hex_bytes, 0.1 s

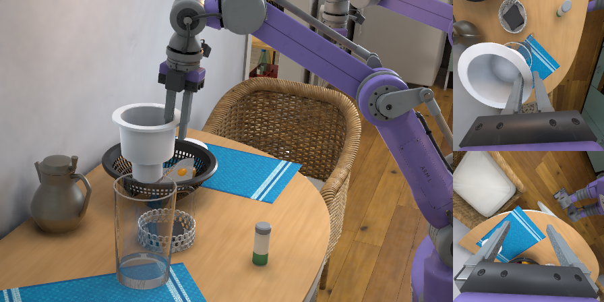R 326 635 2002, 0 100 0, 39 0 -92, 80. L -62 578 1383, -7 100 2, 93 7 -35, 19. Camera 1680, 3 41 91, 100 -7 0

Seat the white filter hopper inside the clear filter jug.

8008008008008008000007FD7FA7FF800800800D58
